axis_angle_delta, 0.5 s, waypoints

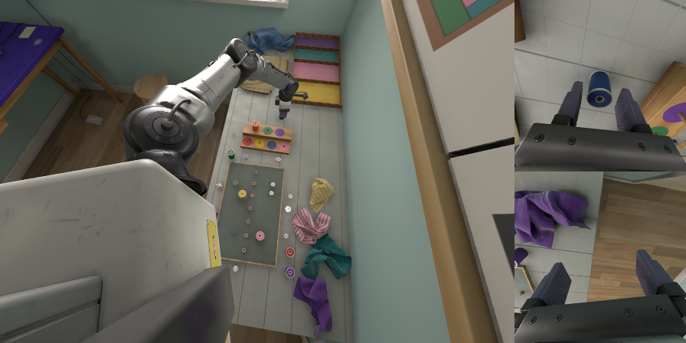R 293 -322 149, 0 0 -100, 0 -100 0, 94. L 434 659 55, 0 0 -100, -26 -97 0, 48. Head 79 69. Camera 171 55 814, 7 35 -93, 98 -20 0

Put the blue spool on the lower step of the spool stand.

right position: 0.0 0.0 0.0
left position: 0.0 0.1 -0.9; rotation: 0.62 -0.77 0.15 0.2; gripper: 2.3
